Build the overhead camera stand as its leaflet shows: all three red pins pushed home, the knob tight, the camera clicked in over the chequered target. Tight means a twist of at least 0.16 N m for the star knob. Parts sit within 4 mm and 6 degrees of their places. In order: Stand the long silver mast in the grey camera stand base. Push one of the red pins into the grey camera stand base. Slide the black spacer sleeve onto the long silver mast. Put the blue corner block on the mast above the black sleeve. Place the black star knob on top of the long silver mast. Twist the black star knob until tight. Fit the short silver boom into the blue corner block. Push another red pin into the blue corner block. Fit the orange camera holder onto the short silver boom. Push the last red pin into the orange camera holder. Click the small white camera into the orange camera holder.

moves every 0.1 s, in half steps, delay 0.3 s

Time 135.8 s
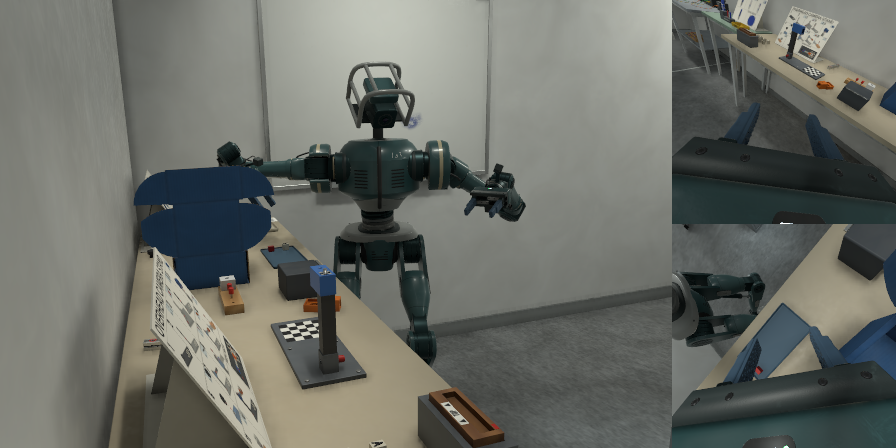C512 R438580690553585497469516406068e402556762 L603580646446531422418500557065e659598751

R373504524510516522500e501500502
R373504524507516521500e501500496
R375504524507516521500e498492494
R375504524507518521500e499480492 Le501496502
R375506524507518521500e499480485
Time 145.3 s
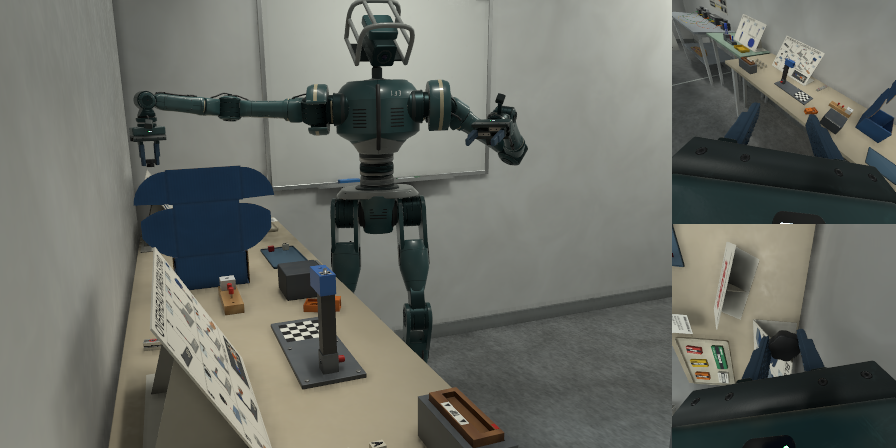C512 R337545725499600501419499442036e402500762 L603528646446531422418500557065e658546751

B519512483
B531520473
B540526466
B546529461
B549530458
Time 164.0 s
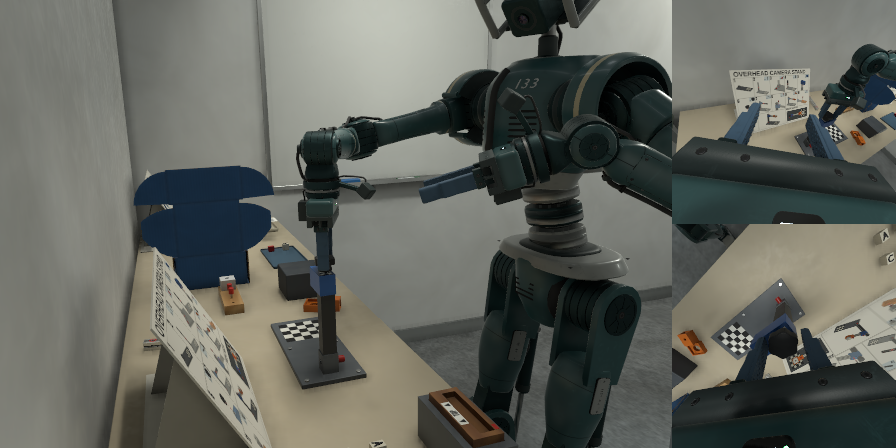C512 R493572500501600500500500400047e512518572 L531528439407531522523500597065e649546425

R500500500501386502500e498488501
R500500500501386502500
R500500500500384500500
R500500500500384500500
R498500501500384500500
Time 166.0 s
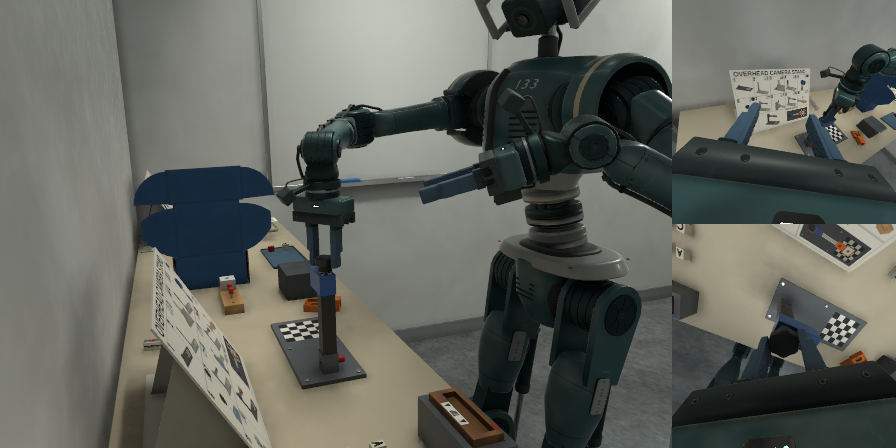C512 R493572500501600500418501557038e511512572 L531528439407531522523500597065e649546425

R500500500500590500500
R500500500500610500500
R500502500500614500500e501498502
R500502500500616500500
R500502500500616500500
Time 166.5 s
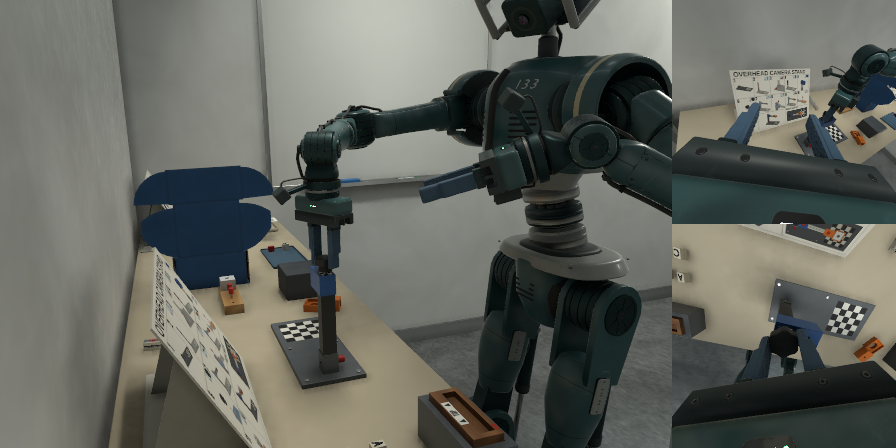C512 R493572500501600500438501579036e511513572 L531528439407531522523500597065e649546425

R502502499500616500500
R502502499499614498500
R500502500499614498500e500502500
R500502500499616498500
R500502500500616500500
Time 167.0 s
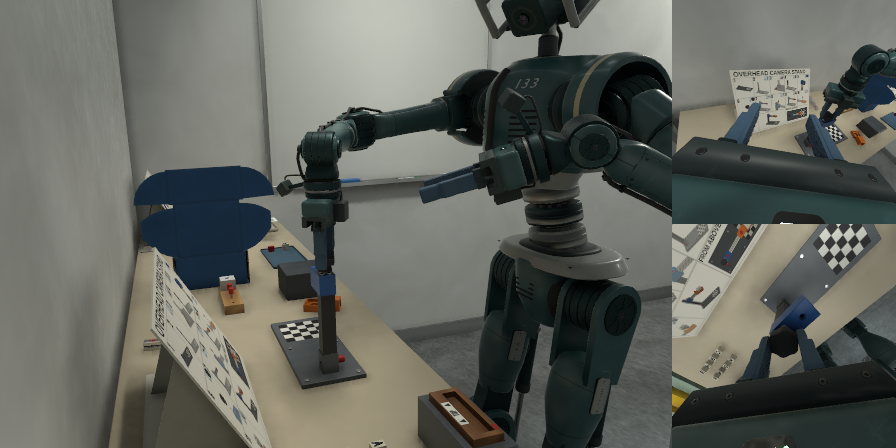C512 R493572500500600500539500592036e511514572 L531528439407531522523500597065e649546425

R502502499500614500500
R502502499499616498500e501502502
R502502499499616498500
R500502500499614498500
R502502499497614499500
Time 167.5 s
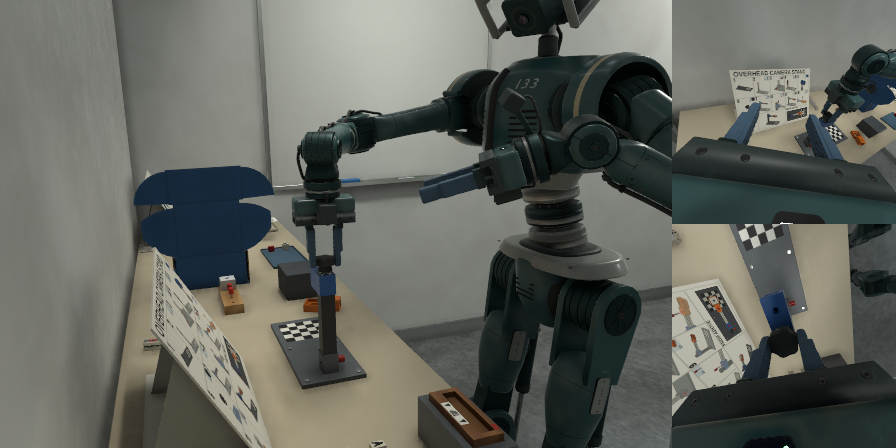C512 R493572500500600500599500510036e512515572 L531528439407531522523500597065e649546425

R502502499497616499500
R502502499497616499500e500506500
R499502498499614498500
R499502498497614499500
R502502499497616499500
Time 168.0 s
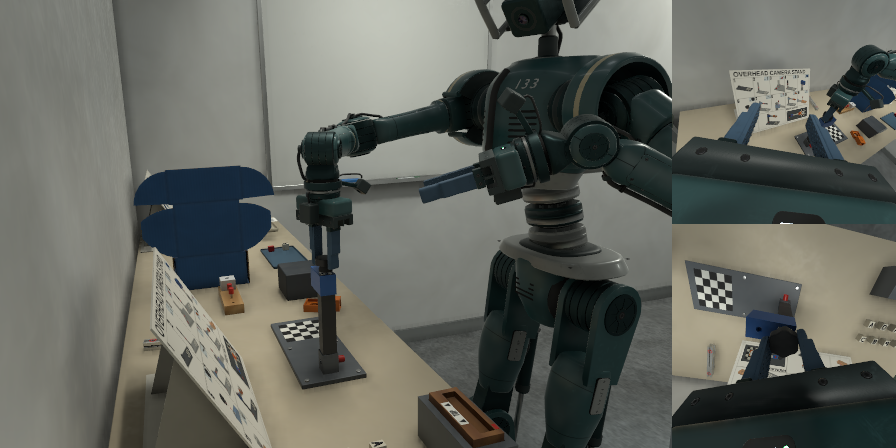C512 R493573500500600500557500418036e512517572 L531528439407531522523500597065e649546425

R502502499498616501500e501508502
R501502497498614501500
R499502498497616499500
R499502498497616499500
R499502498498608501500e503508501
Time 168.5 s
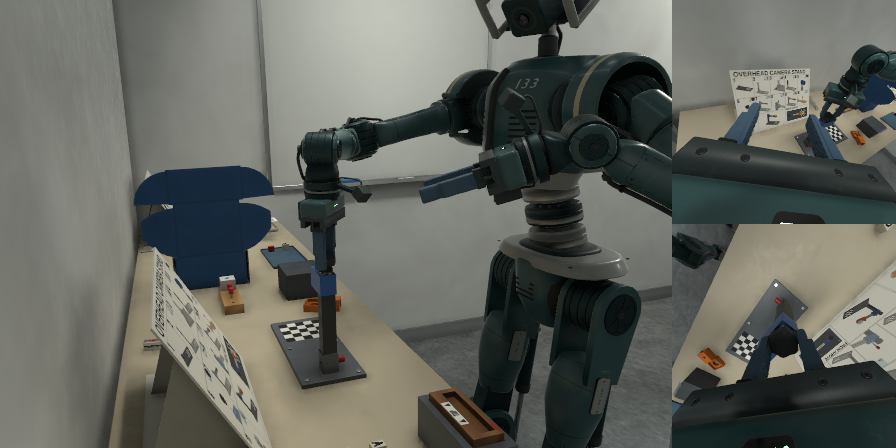C512 R493573500501600501455501411036e512519572 L531528439407531522523500597065e649546425

R499502498498568501500
hold
R500502500500504500500
hold
hold
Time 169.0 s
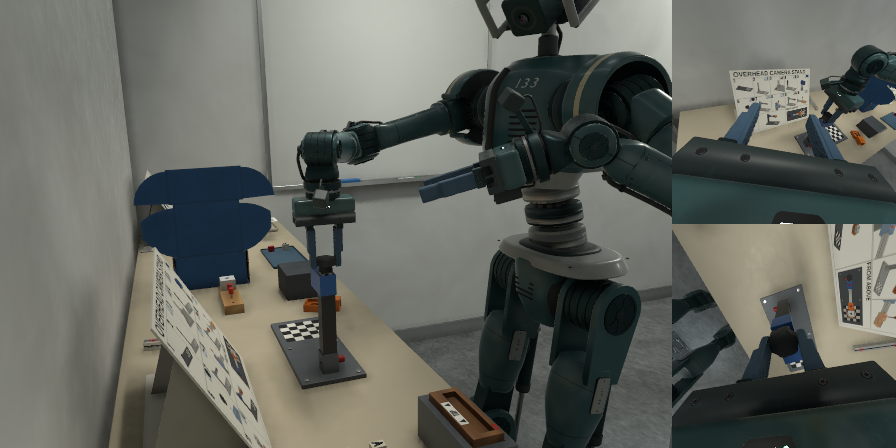C512 R493573500501600500402501479036e513521571 L531528439407531522523500597065e649546425

R500500500500500500515
R500500500500500500511
hold
hold
R500500500500492500500
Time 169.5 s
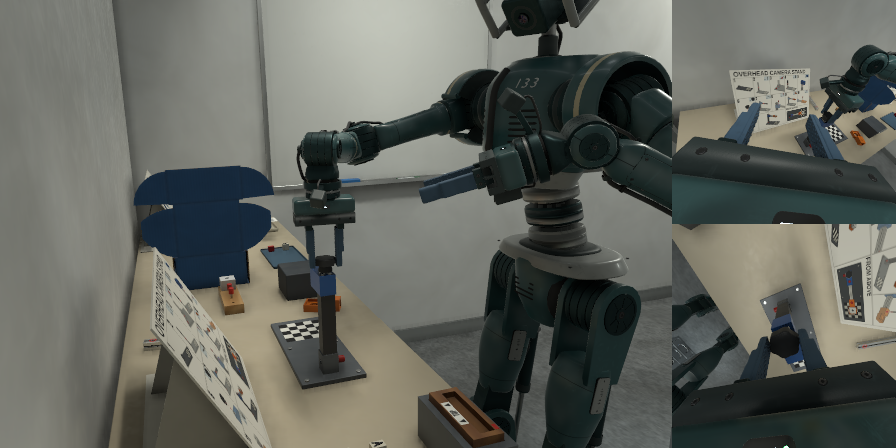C512 R493573500501600500401501484044e513521571 L531528439407531522523500597065e649546425

R500500500500452500500
R500500500500408500500
R498500501500388500500
R498498501500386500500e496488501
R500498500500386500500
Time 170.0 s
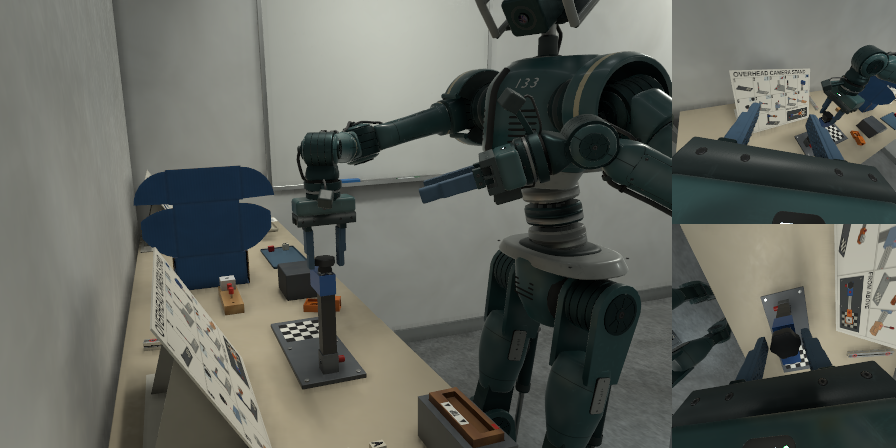C512 R493573500501600500408501461047e513521571 L531528439407531522523500597065e649546425

R500498500500386500500
R500500500500384500500e496486501
R500500500500384500500
R500500500500386500500
R500500500500386500500
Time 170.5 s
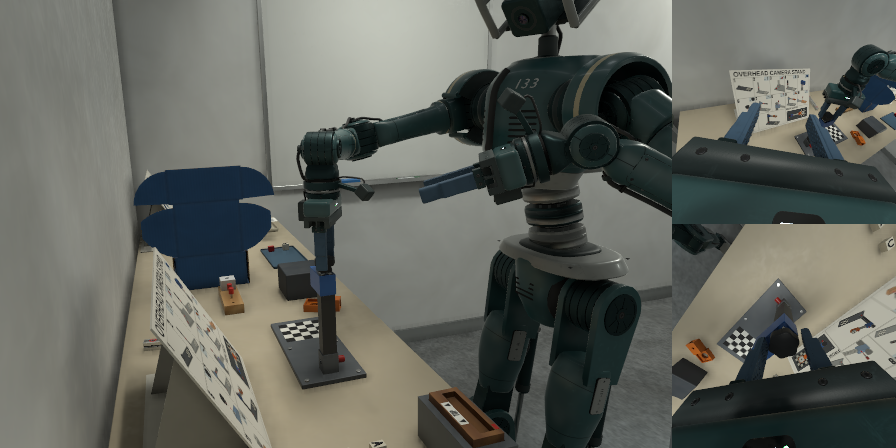C512 R493572500501600500478500402047e512519572 L531528439407531522523500597065e649546425

R500500500501386502500e498490501
R500500500501384502500
R500500500500384500500
R500500500502386499500
R498500501500386500500e499492496
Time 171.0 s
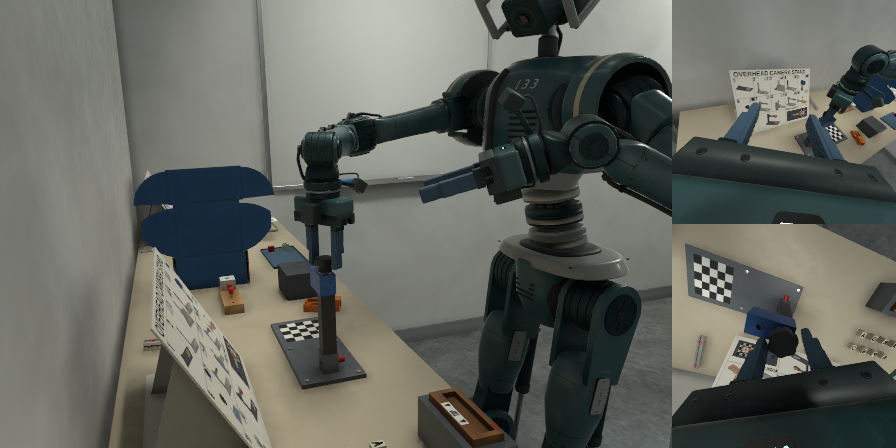C512 R493573500500600500582500443047e512516572 L531528439407531522523500597065e649546425

R500500500500384500500
R500500500500386500500
R502502499500384500500e499490503
R500500500501384502500
R498498501501386502500
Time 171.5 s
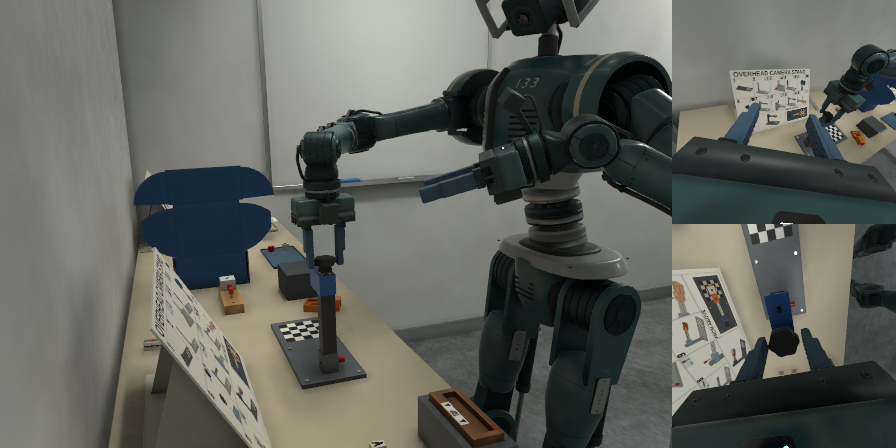C512 R493572500501600500594499534047e512515572 L531528439407531522523500597065e649546425

R500500500500386500500
R500500500500386500500
R500500500500384500500e499494498
R500500500500384500500
R500500500500384500500
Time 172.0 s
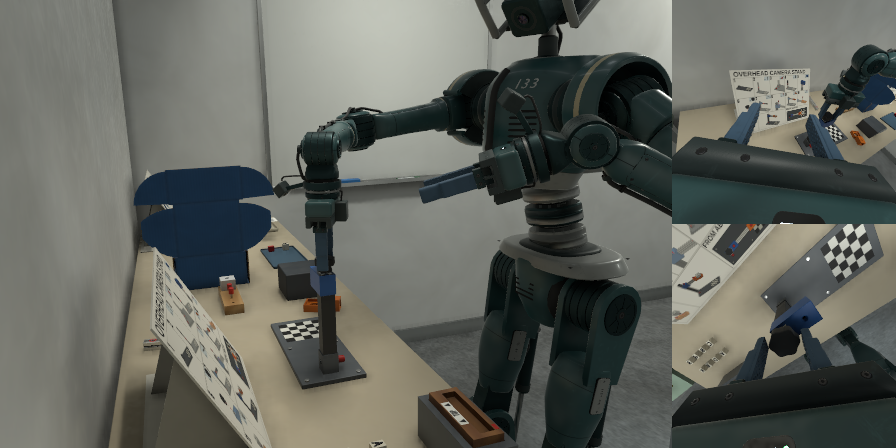C512 R493573500501600500505500600047e511513572 L531528439407531522523500597065e649546425

R500502500500394500477
R500500500500434500500
R500500500500476500500
hold
R500500500500508500500e499490503
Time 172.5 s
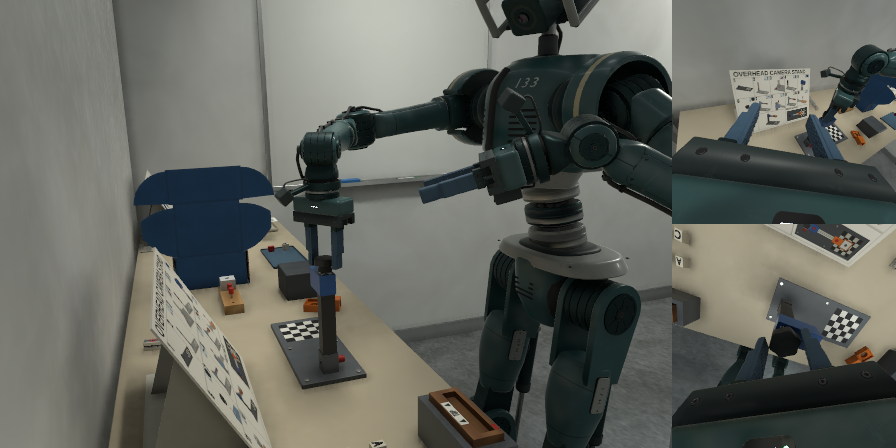C512 R493573500501600500418501557042e511513572 L531528439407531522523500597065e649546425

R500500500500548500500
R500500500500590500500
R500500500500610500500
R500502500500614500500
R500502500500616500500e501502502
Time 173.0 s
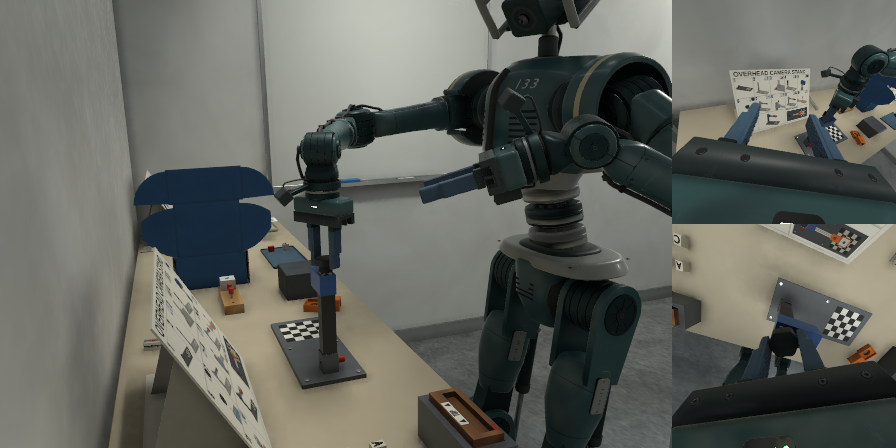C512 R493573500501600500431501572036e511512572 L531528439407531522523500597065e649546425

R500502500500616500500
R500502500500614500500
R500502500500616500500
R502502499500616500500e501504496
R502502499499616498500
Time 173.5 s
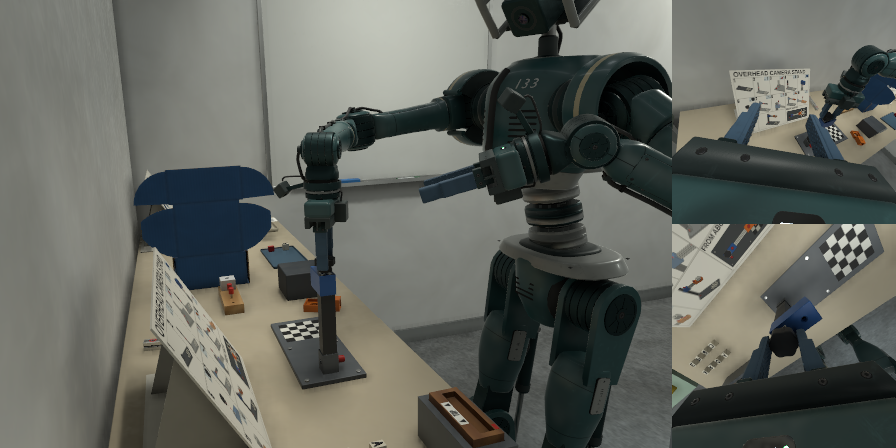C512 R493573500501600500529500596036e511513572 L531528439407531522523500597065e649546425

R502502499499616498500
R500502500499616498500e501506497
R502502499499614498500
R502502499499614498500
R502502499499614498500e501502502
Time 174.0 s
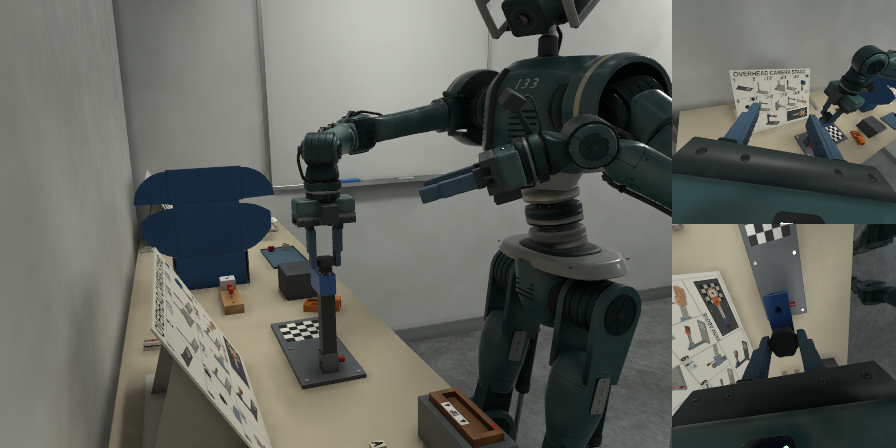C512 R493573500500600500598500520036e512515572 L531528439407531522523500597065e649546425

R502502499499616498500
R502502499497616499500
R502502499497616499500
R500502500497614499500e501508502
R499502498497614499500
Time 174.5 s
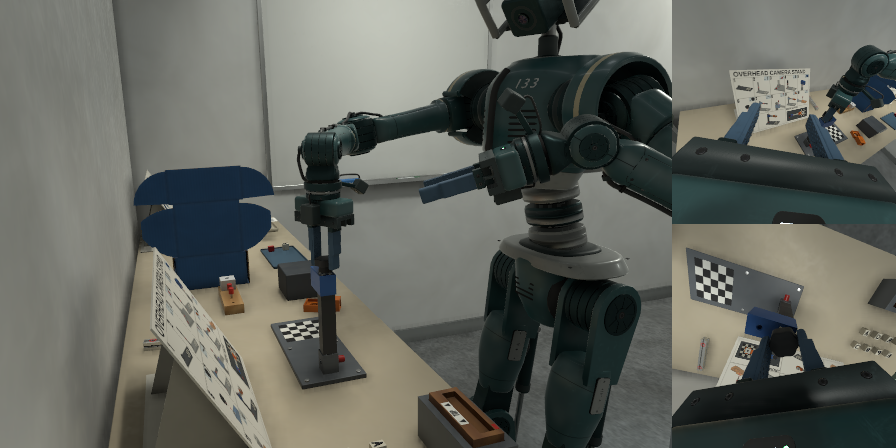C512 R493573500500600501573500431036e512516572 L531528439407531522523500597065e649546425

R499502498497616499500
R501502497497616499500
R501502497497616499500e501506502
R499500498498614501500
R499500498498614501500
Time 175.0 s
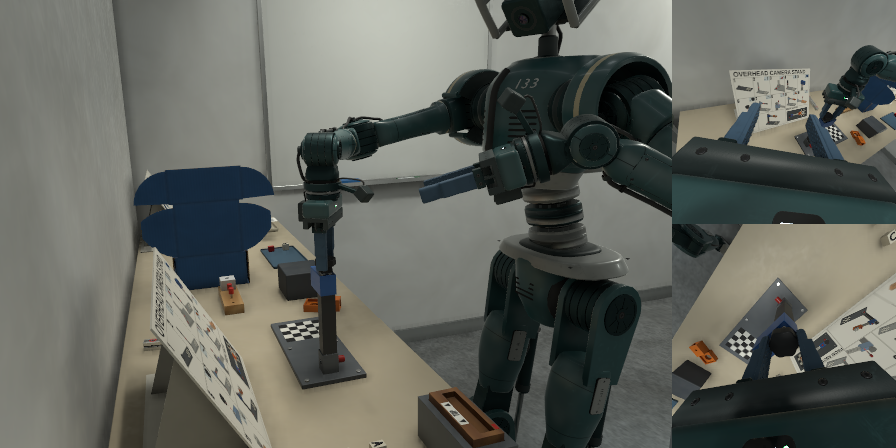C512 R493573500501600501465501406036e512519571 L531528439407531522523500597065e649546425

R500500500498608501500
R500500500498570501500
hold
hold
R499500498500500500500
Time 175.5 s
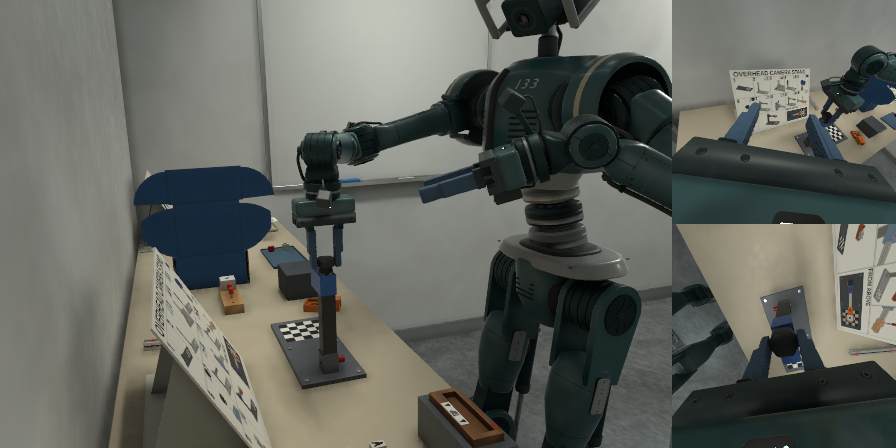C512 R493573500501600500404501473036e513522571 L531528439407531522523500597065e649546425

hold
hold
R500500500500500500514
R500500500500500500511
hold
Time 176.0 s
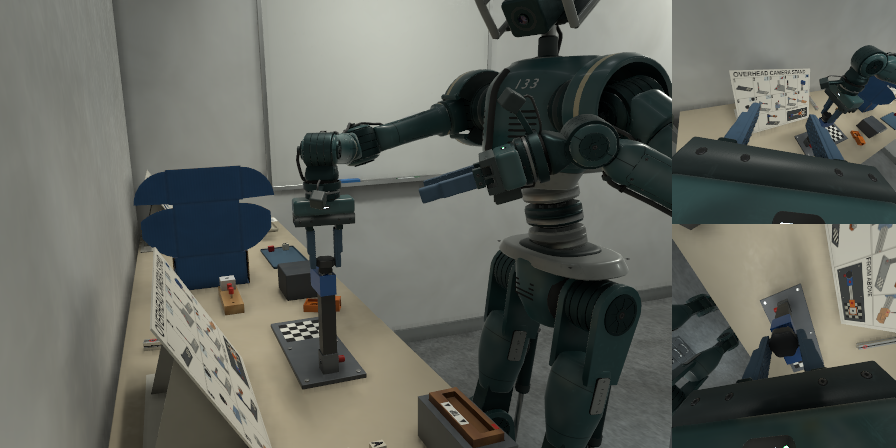C512 R493573500501600500401501484036e513522571 L531528439407531522523500597065e649546425

hold
R500500500500492500500
R500500500500452500500
R500500500500410500500e496486501
R500500500500390500500
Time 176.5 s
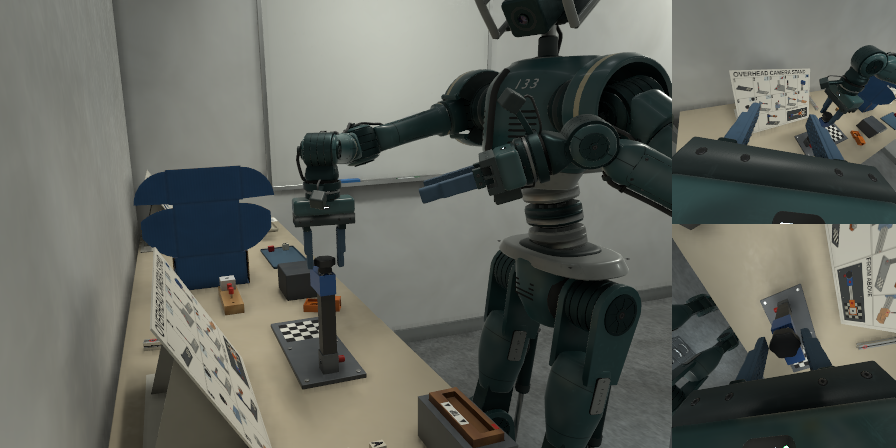C512 R493573500501600500401501484047e513522571 L531528439407531522523500597065e649546425

R500500500500386500500
R498500501500386500500
R498498501500384500500e497486503
R500500500500384500500
R500500500500386500500
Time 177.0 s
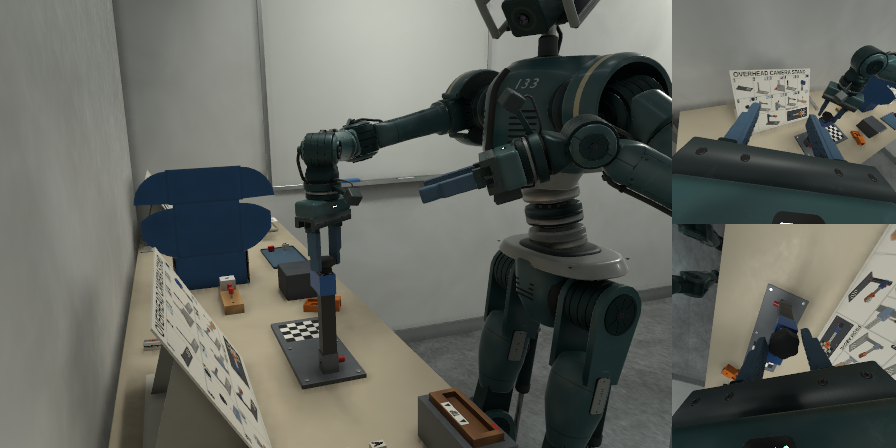C512 R493573500501600500449501414047e513520571 L531528439407531522523500597065e649546425

R501500502500386500500
R501500502500384500500e497488503
R500500500500384500500
R499500498500386500500
R500500500500386500500
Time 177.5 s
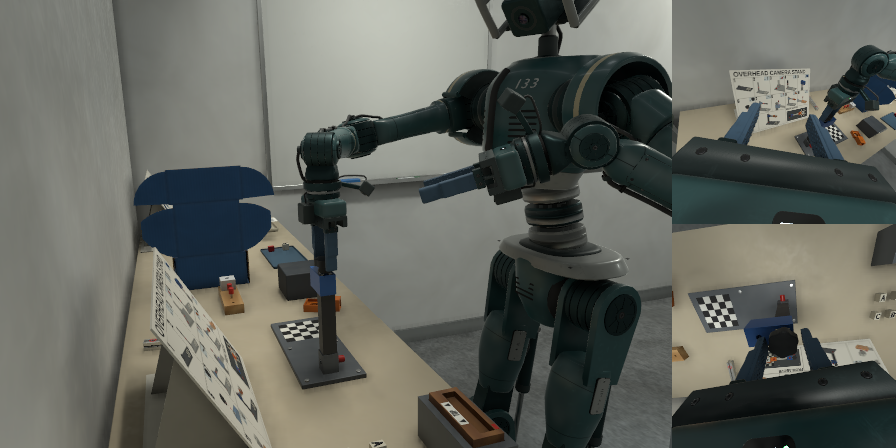C512 R493573500501600500550499413047e512518572 L531528439407531522523500597065e649546425

R500500500501384502500
R500500500501384502500e498488501
R500500500500384500500
R500500500500386500500
R500500500500386500500
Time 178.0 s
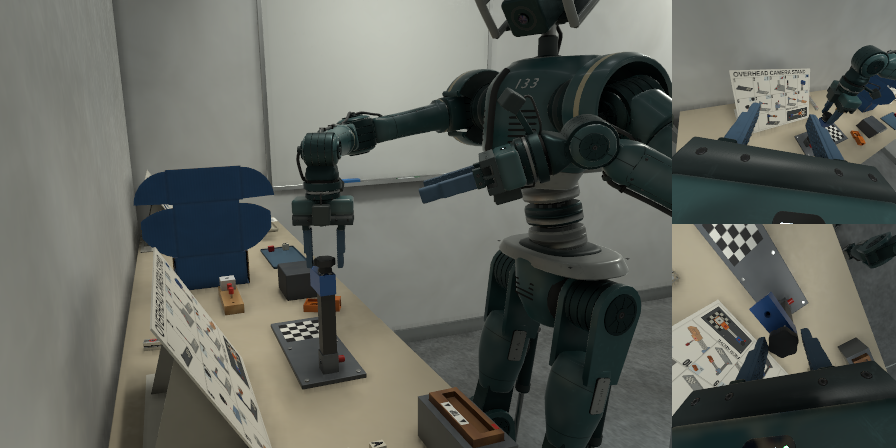C512 R493573500501600500600499503047e512516572 L531528439407531522523500597065e649546425

R500500500500384500500
R500500500500384500500e499492496
R500500500501386502500
R500500500501386502500
R500500500500384500500
